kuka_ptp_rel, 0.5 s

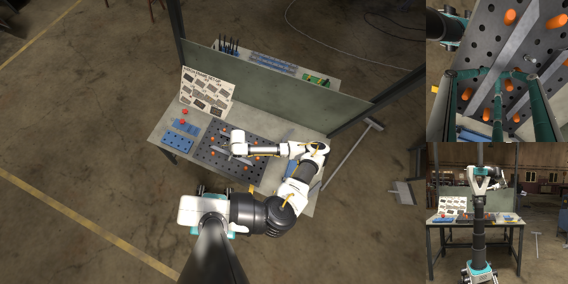R joints 67 42 -105 129 57 -79 110, 384 -90 927, 0 1 -100, 95 -31 0, 15, tips 0 -25 198, 4 6 196, -6 6 196. Torso joints 542. Base. Camera 31 -2 2041, 36 4 -93, 11 -99 0

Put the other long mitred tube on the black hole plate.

PTP_REL {A1 -2.86, A2 -1.18, A3 -1.93, A4 -3.64, A5 -3.59, A6 2.43, A7 -0.38}
GRIP(23.4)
SET_torso({t1 1.9})
